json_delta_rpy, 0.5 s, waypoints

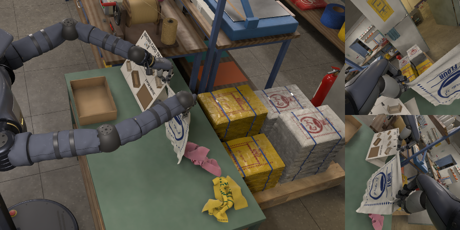R 769 -116 1207, 26 0 -97, 37 92 10, 0, tips 12 36 124, 24 48 125, 6 50 127, -10 43 56, -22 42 51. L 770 101 1206, 27 0 -96, -96 0 -27, 0, tips 15 -36 124, 24 -48 125, 5 -40 121, -10 -43 56, -22 -42 51. Base. Camera 226 -1037 2270, 33 62 -72, 93 -36 11

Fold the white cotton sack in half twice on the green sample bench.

{"right": {"position": {"x": -41.6, "y": -2.2, "z": -61.4}, "rotation": {"roll": -0.6, "pitch": 2.8, "yaw": 3.6}, "thumb": {"thumb_x": 5.3, "thumb_y": 23.8, "thumb_z": -9.5}, "index": {"index_x": -3.7, "index_y": -10.4, "index_z": -4.7}, "middle": {"middle_x": -1.7, "middle_y": -14.3, "middle_z": -8.8}, "ring": {"ring_x": 0.0, "ring_y": -0.1, "ring_z": -0.7}, "little": {"little_x": 0.5, "little_y": -0.2, "little_z": 0.3}}, "left": {"position": {"x": -43.3, "y": 3.7, "z": -61.3}, "rotation": {"roll": 0.0, "pitch": 3.1, "yaw": -0.1}, "thumb": {"thumb_x": 2.5, "thumb_y": -23.1, "thumb_z": -9.6}, "index": {"index_x": -4.6, "index_y": 11.4, "index_z": -5.4}, "middle": {"middle_x": -0.5, "middle_y": 1.8, "middle_z": -1.6}, "ring": {"ring_x": -0.1, "ring_y": 0.4, "ring_z": 0.2}, "little": {"little_x": 0.7, "little_y": 0.7, "little_z": 0.2}}}
